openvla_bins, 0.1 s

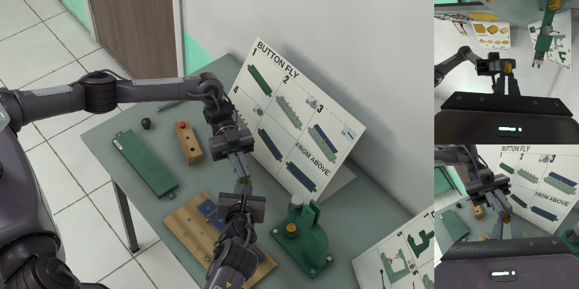R 67 102 1429, 11 -49 86, 99 10 -7, 15. L 66 75 1418, 30 77 -56, 95 -24 18, 6. Base. Camera 1388, 0 -59 -80

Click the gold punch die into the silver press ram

128 128 128 128 128 128 1 128 128 128 128 128 128 57 128 128 128
